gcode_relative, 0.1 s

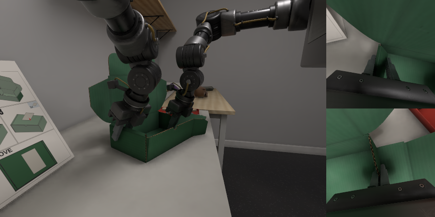R 526 -74 822, 39 -6 -92, -15 -99 0, 2. L 592 145 850, 50 -8 -86, -17 -99 -1, 29. Base. Camera 226 538 1052, 47 -85 -22, -87 -49 1

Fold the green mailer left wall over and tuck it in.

T1 G91 G1 X0.0 Y0.0 Z0.0 A0.0 B0.0 C0.0 S0.3
T2 G91 G1 X-0.2 Y0.3 Z-0.4 A0.0 B0.0 C0.0 S20.1
